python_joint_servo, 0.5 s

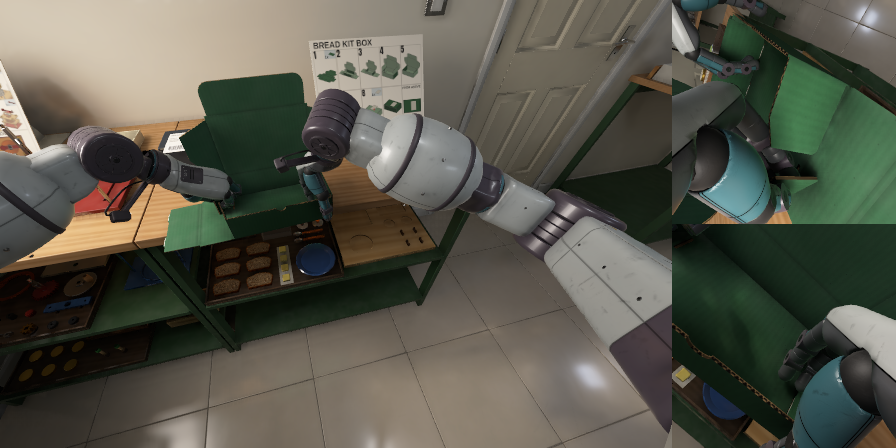R joints 91 37 -58 115 46 -96 48, 704 -88 887, -13 -12 -98, 97 19 -15, 67, tips 21 14 153, 30 103 155, 6 101 154. L joints 100 54 -72 106 85 -49 -58, 776 154 885, 53 1 -85, 7 100 5, 0, tips 14 -49 152, 30 -64 153, 6 -69 154. Torso joints 370. Base. Camera 230 -18 1320, 67 -16 -73, -23 -97 0
right.servo_j([1.585, 0.651, -1.012, 2.003, 0.806, -1.684, 0.841])
right.gripper.move(0.067)
right.move_thumb(0.021, 0.014, 0.153)
right.move_index(0.030, 0.103, 0.155)
right.move_middle(0.006, 0.101, 0.154)
left.servo_j([1.747, 0.945, -1.255, 1.853, 1.484, -0.859, -1.018])
left.gripper.move(0.000)
left.move_thumb(0.014, -0.049, 0.152)
left.move_index(0.030, -0.064, 0.153)
left.move_middle(0.006, -0.069, 0.154)
torso.move(0.370)
base.move(0.000, 0.000, 0.000)

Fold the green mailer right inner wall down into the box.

right.servo_j([1.580, 0.652, -1.013, 1.992, 0.804, -1.687, 0.847])
right.gripper.move(0.069)
right.move_middle(0.004, 0.103, 0.155)
left.servo_j([1.737, 0.934, -1.266, 1.831, 1.483, -0.861, -1.026])
left.move_thumb(0.024, -0.074, 0.142)
left.move_index(0.029, -0.051, 0.147)
left.move_middle(0.007, -0.059, 0.150)
